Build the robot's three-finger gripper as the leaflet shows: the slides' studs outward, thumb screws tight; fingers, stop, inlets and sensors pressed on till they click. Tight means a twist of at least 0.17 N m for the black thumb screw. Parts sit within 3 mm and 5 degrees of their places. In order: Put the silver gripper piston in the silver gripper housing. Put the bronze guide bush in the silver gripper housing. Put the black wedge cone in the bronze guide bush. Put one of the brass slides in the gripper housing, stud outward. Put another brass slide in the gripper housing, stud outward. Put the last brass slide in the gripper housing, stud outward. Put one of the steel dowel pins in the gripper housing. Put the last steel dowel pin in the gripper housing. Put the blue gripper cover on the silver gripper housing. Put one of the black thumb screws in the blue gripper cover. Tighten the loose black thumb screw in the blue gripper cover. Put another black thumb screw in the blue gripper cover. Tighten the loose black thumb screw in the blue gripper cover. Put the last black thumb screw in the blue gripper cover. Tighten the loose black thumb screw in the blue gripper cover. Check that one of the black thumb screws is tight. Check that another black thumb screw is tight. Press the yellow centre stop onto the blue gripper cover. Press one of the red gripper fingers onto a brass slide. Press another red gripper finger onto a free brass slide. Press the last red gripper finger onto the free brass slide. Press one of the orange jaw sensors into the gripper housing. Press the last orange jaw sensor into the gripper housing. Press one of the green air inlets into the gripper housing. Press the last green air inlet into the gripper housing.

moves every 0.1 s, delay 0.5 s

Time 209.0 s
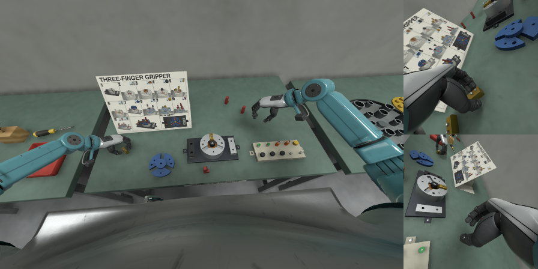C558 R570619351500600500419500559030t515524625i524569626m507570625e616578273 L402656330500600500432500426027t515475624i524432625m507433625e376570255

Lt500497501i500504501
Lt500501500i500504500
Lt500494499i499502499m500505499
Lt501486495i498506497m499510497
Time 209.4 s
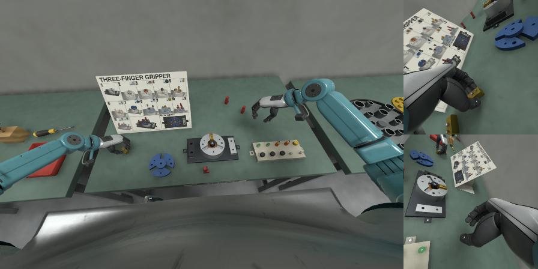C558 R570619351500600500419500559030t515524625i524569626m507570625e616578273 L402656330500600500432500426018t515471624i524437625m507439625e376570255

L500500500t502479492i498508496m499512495
L500498500t502481493m499509496
L500495500t502481494i498510497m499510496
L500491500
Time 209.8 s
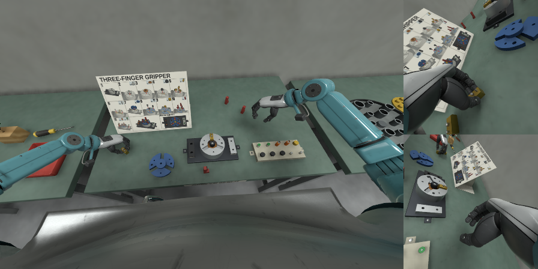C558 R570619351500600500419500559030t515524625i524569626m507570625e616578273 L402656330500600500433500426015t515469625i525441626m507438625e376570255

L500490500
L500489500t502481493
L500489500
L500493500
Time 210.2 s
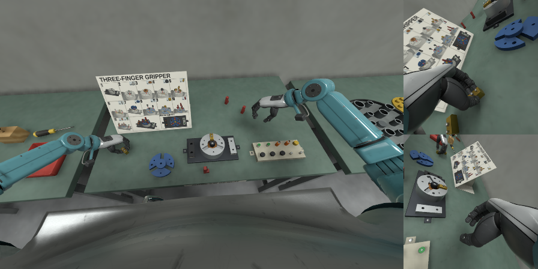C558 R570619351500600500419500559030t515524625i524569626m507570625e616578273 L402656330500600500432500426011t515467624i524441625m506442625e376570255

hold
hold
L508497501e499496504
L519494501499499500500
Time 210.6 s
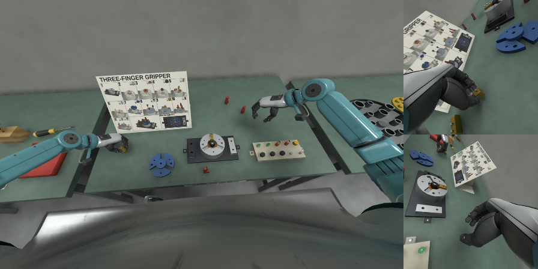C558 R570619351500600500419500559030t515524625i524569626m507570625e616578273 L402652330500600500432500426011t515467624i523441625m505442625e375567254

L533490500498498501500
L545487500498498501500
L553485500498498501500
L555485500497497501500t501481493
